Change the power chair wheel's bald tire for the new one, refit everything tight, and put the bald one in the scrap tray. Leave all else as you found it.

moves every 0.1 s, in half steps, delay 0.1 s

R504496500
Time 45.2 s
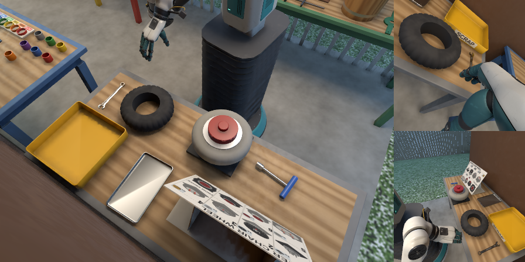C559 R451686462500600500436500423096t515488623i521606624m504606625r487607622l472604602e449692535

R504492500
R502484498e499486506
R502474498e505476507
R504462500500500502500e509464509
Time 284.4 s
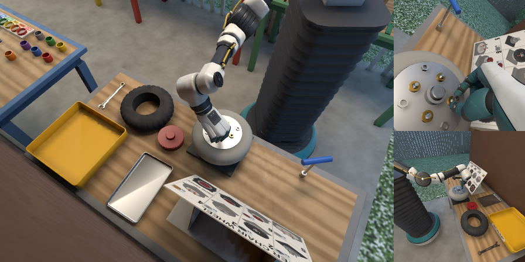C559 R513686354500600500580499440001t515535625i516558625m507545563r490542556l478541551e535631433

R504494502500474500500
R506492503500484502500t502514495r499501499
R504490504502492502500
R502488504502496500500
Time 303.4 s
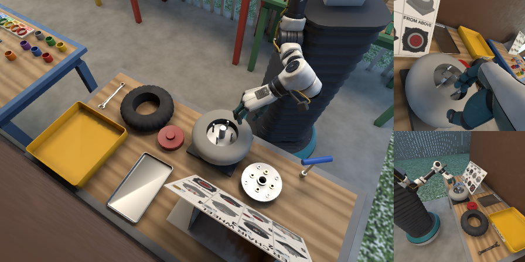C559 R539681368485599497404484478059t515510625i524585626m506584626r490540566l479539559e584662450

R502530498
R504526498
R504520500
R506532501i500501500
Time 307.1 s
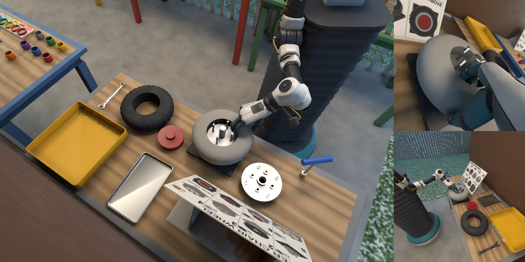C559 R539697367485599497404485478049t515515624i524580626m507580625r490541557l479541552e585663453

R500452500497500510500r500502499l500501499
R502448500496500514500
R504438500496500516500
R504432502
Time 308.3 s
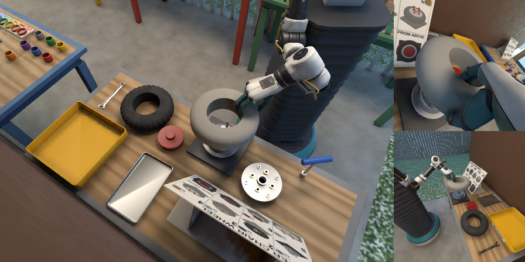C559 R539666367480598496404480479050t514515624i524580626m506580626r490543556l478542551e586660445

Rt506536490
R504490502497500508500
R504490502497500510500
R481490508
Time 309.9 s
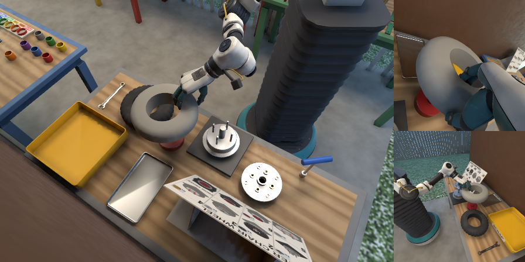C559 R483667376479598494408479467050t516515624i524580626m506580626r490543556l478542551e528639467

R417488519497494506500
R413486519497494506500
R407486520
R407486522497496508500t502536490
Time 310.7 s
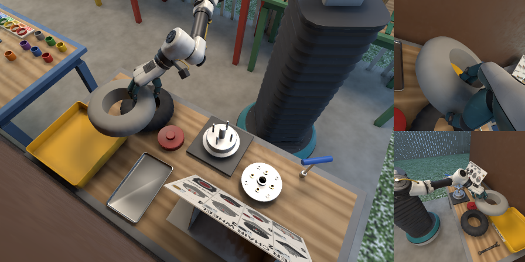C559 R449666383480598493410479461050t515514624i524580626m506580626r490543556l478542551e513618472

hold
R504488502
hold
hold
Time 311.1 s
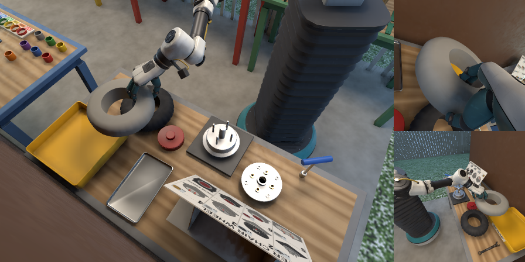C559 R449666383480598493410478461050t515514624i524579626m506580626r490543556l478542551e513618472

R502488502
hold
R504486502497498508500
hold
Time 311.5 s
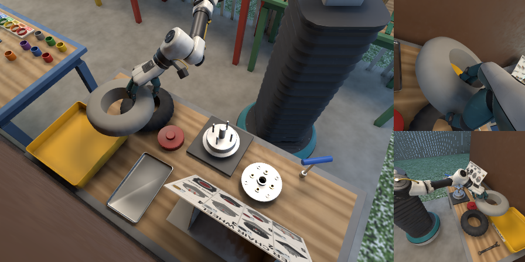C559 R449666383479597492411478461050t515514624i524579626m506580626r490543556l478542551e513617472

R504488500497500506500
hold
B501495498
B503488495
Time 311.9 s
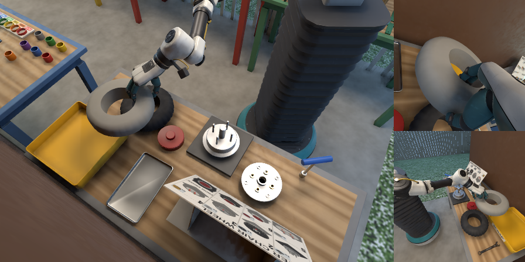C559 R448665383479597493411478461050t515514624i524579626m506580626r490543556l478542551e512618472

R498492502 B506479491
B508471487
B509463484
B511457482
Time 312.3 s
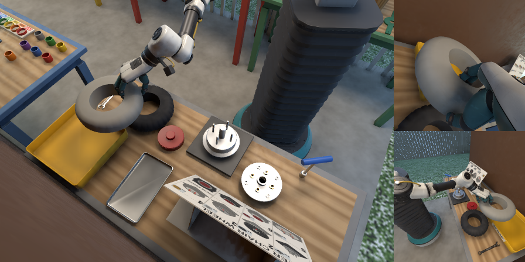C559 R433666388479598493409478464050t515514624i524579626m506580626r490543556l478542551e501618474

R502488500 B512453480
B513451478
B513448477
B513448477
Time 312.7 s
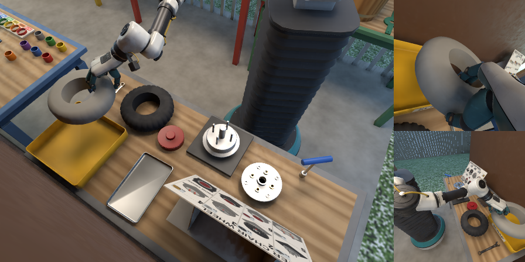C559 R406666396478598495407478470050t515514624i524579626m506580626r490543556l478542551e479617478

B512451479
B512454480
B511459482
B509465484
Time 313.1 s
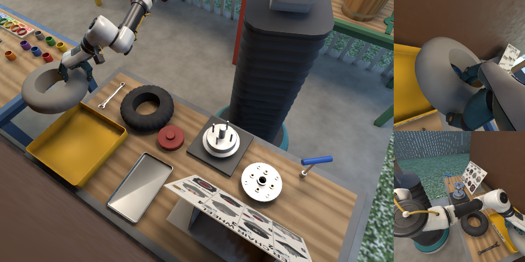C559 R381666406478598496405478476050t515514624i524579626m506580626r490543556l478542551e459617483

B507472488
B505480492
B503490495
hold
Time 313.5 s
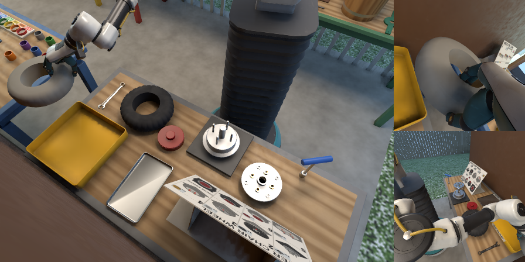C559 R370666411478598497405478479050t515514624i524579626m506580626r490543556l478542551e450617486

hold
hold
hold
Rt505536490i498481496m500480492
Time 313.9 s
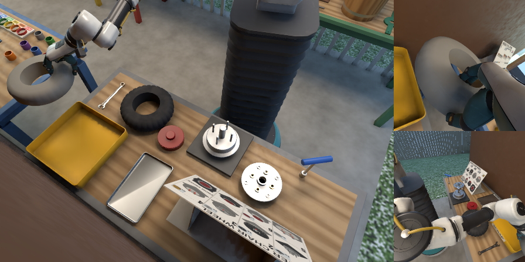C559 R371665411478597497405478478050t515514624i524579626m506580626r490543556l478542551e450617486

hold
hold
hold
hold
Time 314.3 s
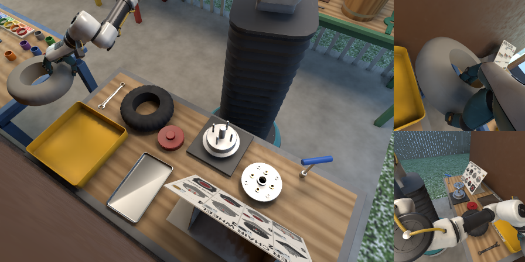C559 R370666411478598497405478479050t517514624i523579626m507579626r490543556l478542551e450617486

R523488470499494506500
R537488436499486506500
R549490417497484506500t501537491
R553488417497484506500
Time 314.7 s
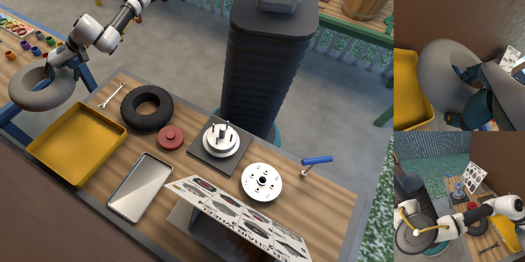C559 R378666398479598495407478470050t517514624i523579626m507579625r490543556l478542551e455627478

R557488422499484506500
R555486422499484508500
R553494423497484508500
R548506427497484506500
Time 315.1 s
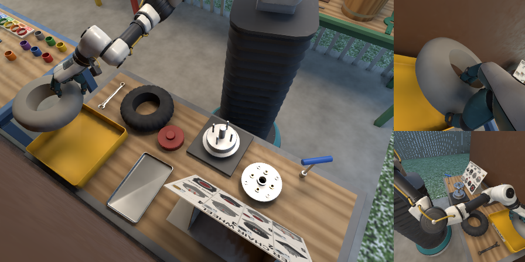C559 R388666382479598493411478461050t516513624i523579626m507579625r490543556l478542551e463637464

R541532440497488506500
R526556461497492506500
R512574483
R502572498i499483497
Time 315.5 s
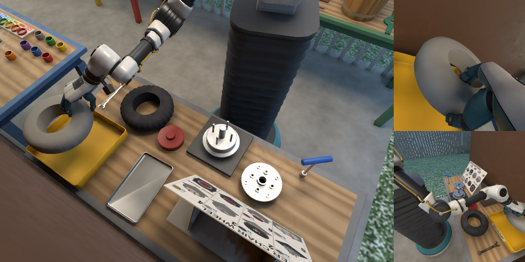C559 R393679372480598492414479454050t514513624i523578626m507579625r490543556l478542551e471643454

R502542504
R504506504
R504486502495500508500
hold
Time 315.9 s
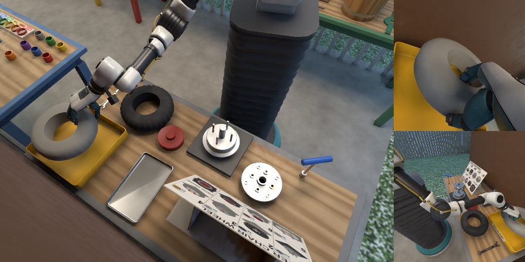C559 R393686373479597492414478455050t514513624i524578626m507579625r490543556l478542551e473644453

R504494502495500506500
R500516502491500507500
R498542504489500509500
R497552506t505538490m498481493
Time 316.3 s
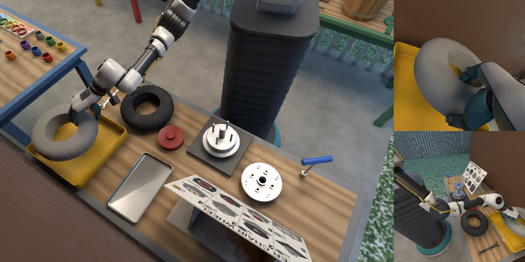C559 R392694373478597488414475455050t514513624i524578626m507579625r490543556l478542551e475646453

R500548504
R504544502
R508542501
R506530501
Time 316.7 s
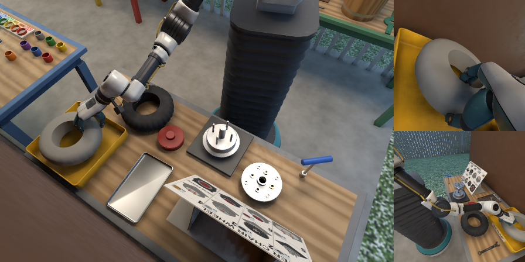C559 R392704373478597488414475455050t516513624i524579626m506579625r490543556l478542551e478646448

R504514502
R502504504
R503502506
R504496504
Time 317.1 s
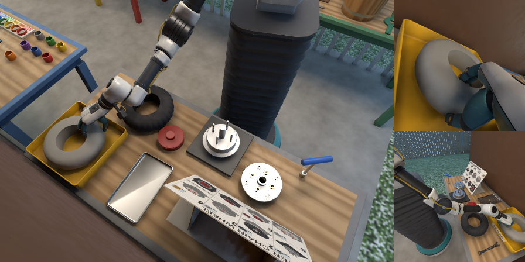C559 R392709373478597488414474455050t516513624i524579626m506579625r490543556l478542551e478645445

hold
hold
R502500504500500500500t503529494i499487498m499486495
Rt501510499i500495499m500495498
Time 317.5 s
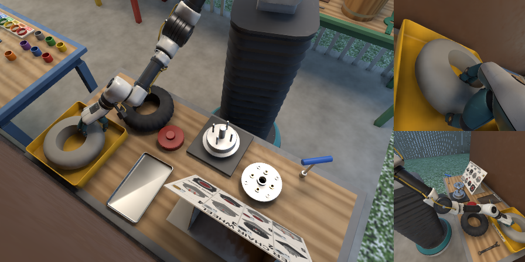C559 R392709373479597488414476455050t516513624i523579626m506579625r490543556l478542551e478645444

Rt500499500i500501500m500501500
Rt500497500i500503500m500503500
Rt500495500i500505500m500505500
Rt500486499i500515499m500515500r500498504l500498504
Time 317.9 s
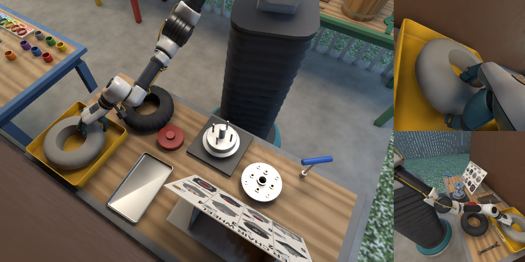C559 R392709373478597488414475455057t516510624i523582626m506582625r490543556l478542551e478645444

Rt499487499i500512499m500512500r500499504l500499503
Rt499493500i500507500m500507500r500498507l501498506
Rt499500500l500500503
Ri500499500r500500504l500500503
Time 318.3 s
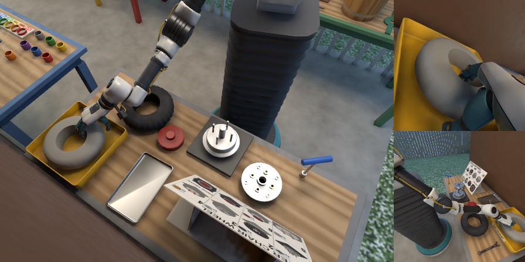C559 R392709373478597488414475455079t515499624i523593626m507593625r490541562l479540556e478645444

Rt500502500r500500502l500500502
Rr500500502
hold
Rr500500502l500500501
hold
R502492502l500499501
R502476502
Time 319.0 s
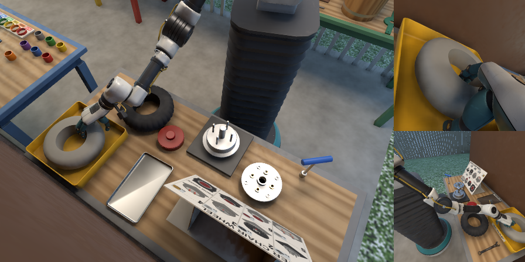C559 R392709373478597488414475455077t515501624i523592625m507593625r490541566l478540559e478645444

R502456504r500499500
R504434502l501500500
R504418502
R504406502
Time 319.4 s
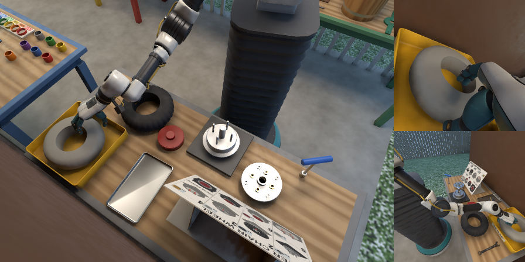C559 R392694373477597487414474455076t515501624i523592625m507593625r490540566l479539559e476646452

R505406509500504498500
R500424536500516496500
R495448568503530494500
R495470586503538494500
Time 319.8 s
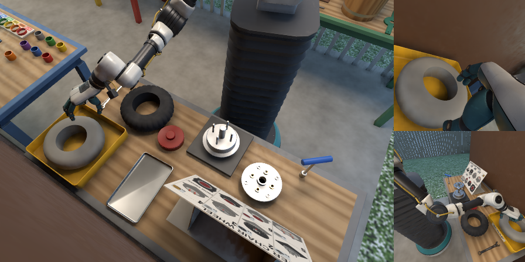C559 R392681383479597491408477469076t515501624i523593625m507593625r490540566l479539559e470644461

R494486592503542494500
R491494596503544494500
R491494598503544492500
R493494598503544492500
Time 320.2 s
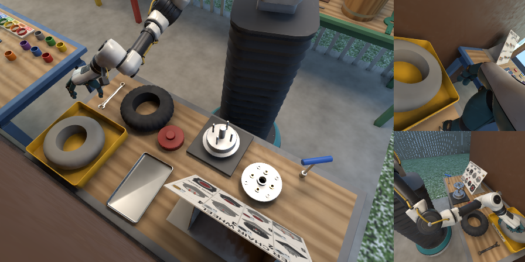C559 R390680401481598498402481495076t515501624i523593625m507593625r490540566l479539559e465640474

R496496588503542494500
R498496554500526496500
R500496520500510498500
hold
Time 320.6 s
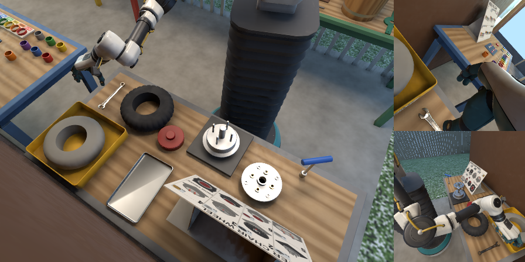C559 R389679414484599502402484515076t515501624i523593625m507593625r490540566l479539559e461635481

hold
hold
hold
R502498500
R502500500
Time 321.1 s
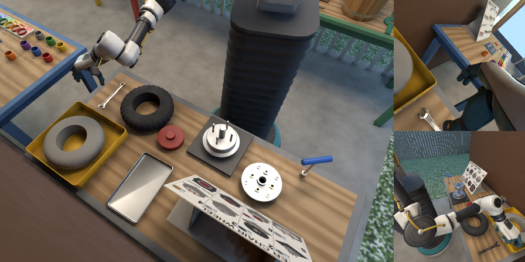C559 R389680414485599502402484515076t515501624i523593625m507593625r490540566l479539559e461636480

hold
hold
hold
B499502501
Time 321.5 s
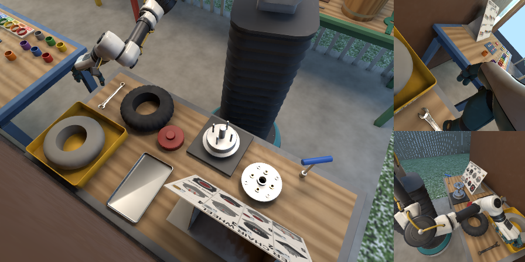C559 R389680414485599502402484515076t515501624i523593625m507593625r490540566l479539559e461636480

B497509502
B494519504
B492529506
B489537508
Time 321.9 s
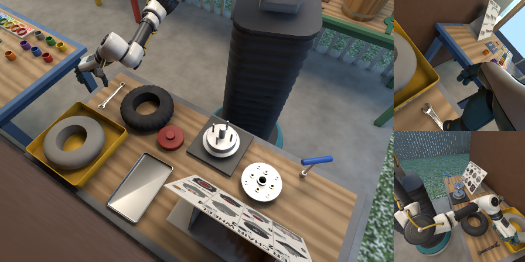C559 R397681412485599502402485514076t515501624i523593625m507593625r490540566l479539559e469636480

B486544510
B484550512
B483553512
B483555512
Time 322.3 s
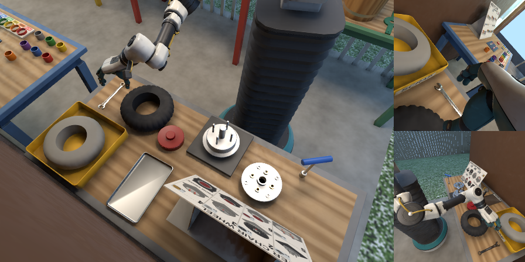C559 R425680408484599502402484510076t515501624i523593625m507593625r490540566l479539559e490636479

B483554512
B484552512
B485549511
B486543510
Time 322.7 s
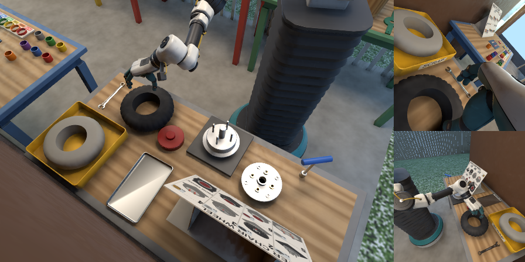C559 R447680405484599501401484507076t515501624i523593625m507593625r490540566l479539559e514636478

B489536508
B492527506
B495517504
B497508502
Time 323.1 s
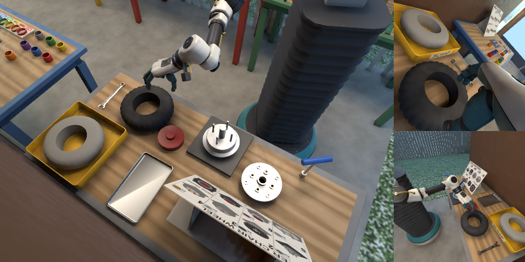C559 R462680404484599501401484505076t515501624i523593625m507593625r490540566l479539559e526636477

hold
hold
hold
hold
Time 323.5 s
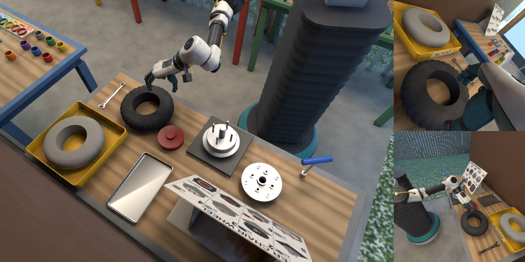C559 R461680404485599501401485505076t515501624i523593625m507593625r490540566l479539559e527636478

hold
hold
hold
hold
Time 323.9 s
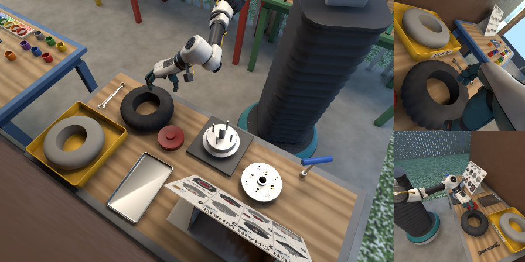C559 R462680404484599501401484505076t515501624i523593625m507593625r490540566l479539559e527636478

hold
R502524498t500499500i500501500
R504552498
R506566501
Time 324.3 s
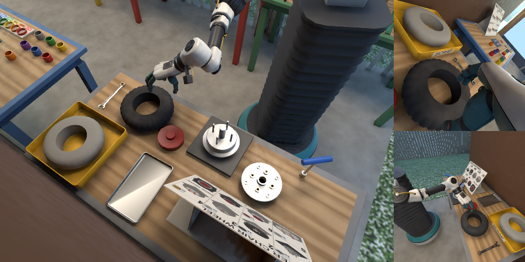C559 R462686404485599501401485505077t515500624i523593625m507593625r490540566l479539559e530639476

R506562503
R506552503
R506542503
R504546500
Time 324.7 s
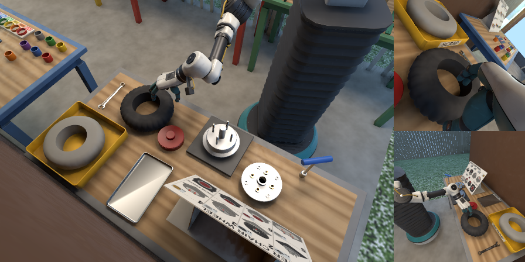C559 R462699404485599501401485505078t515500624i523593625m507593625r490540566l479539559e535645473

R504554500
R502552498
R502542500
R502522500
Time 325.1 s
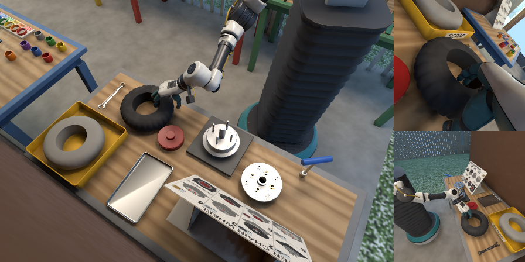C559 R462710404485599501401485505078t515500624i523593625m507593625r490540566l479539559e540648468

R502506502
hold
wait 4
R502494500
hold
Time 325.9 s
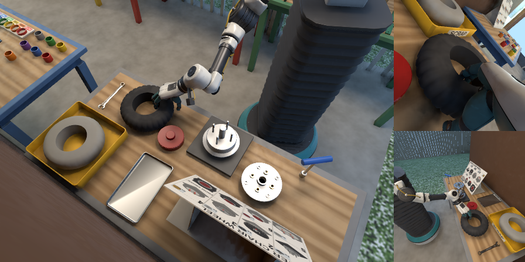C559 R462711404484599501401484505078t515500624i523593625m507593625r490540566l479539559e541648468

hold
hold
Rt500507500i500494500m500495500
hold
Ri500494500m500495500
